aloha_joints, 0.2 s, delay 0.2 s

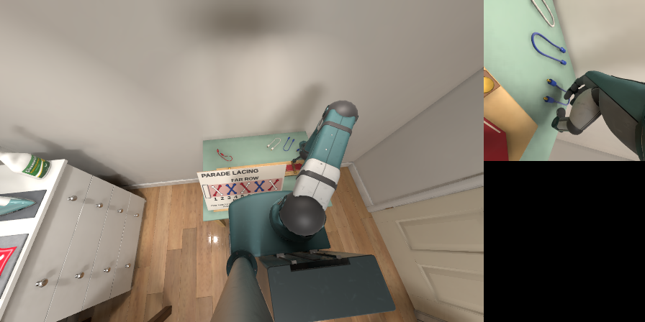R joints 34 76 99 -42 -44, 509 -317 23, 0 -50 -86, 100 0 0, 13, tips 17 27 106, 18 67 108, 6 43 74. Torso joints 833. Base. Head -6 63. Camera 3 167 965, 45 -4 -89, -10 -100 0
[0.592, 1.332, 1.731, -0.732, -0.767, 0.13, 0.017, 0.027, 0.106, 0.018, 0.067, 0.108, 0.006, 0.043, 0.074, 0.833, 0.000, 0.000, 0.000, -0.098, 1.101]

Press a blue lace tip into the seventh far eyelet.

[0.592, 1.377, 1.690, -0.737, -0.767, 0.06, 0.017, 0.032, 0.106, 0.018, 0.062, 0.108, 0.006, 0.043, 0.074, 0.833, 0.000, 0.000, 0.000, -0.099, 1.100]
